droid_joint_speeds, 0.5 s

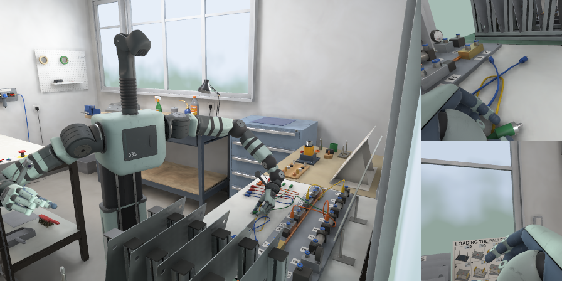R joints 147 124 58 120 37 -10 -53, 448 -387 320, 57 72 -41, 81 -37 46, 17, tips 13 19 105, 13 60 105, 5 37 62, -8 34 55. L joints 76 75 60 70 13 -60 -82, 392 397 11, -31 -61 -73, -88 47 -2, 11, tips 14 -22 104, 13 -55 105, 6 -37 62, -8 -34 55. Torso joints 790. Base. Camera 1168 -483 632, -75 61 -25, 63 78 -1

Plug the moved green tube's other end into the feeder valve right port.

[0.00, 0.00, 0.00, 0.00, 0.00, 0.00, 0.00, 0.79, 0.000, 0.000, 0.000, 0.000, 0.000, 0.000, 0.000, 0.000, 0.000, 0.000, 0.000, 0.000, 0.00, 0.00, 0.00, 0.00, 0.00, 0.00, 0.00, 0.84, -0.002, 0.000, 0.001, -0.001, -0.003, 0.002, 0.000, 0.000, 0.000, 0.000, 0.000, 0.000, 0.000, 0.000, 0.000, 0.000]
